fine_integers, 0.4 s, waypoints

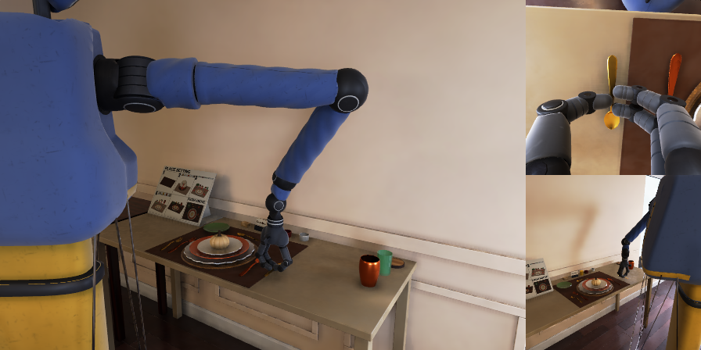R 315 -624 35, 3 3 -100, 62 79 4, 0, tips 0 -13 158, 15 9 160, -15 9 160. Base. Camera -981 -546 676, 98 -3 -21, -3 -100 0
31467,-62397,3515,10199,29506,567,0,0,-1289,15789,1517,853,15988,-1517,874,15957,0,0,0

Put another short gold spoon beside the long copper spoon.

35354,-57075,2480,10426,29453,884,8,0,-1092,15674,1517,756,15872,-1517,628,15801,-6,-1,1
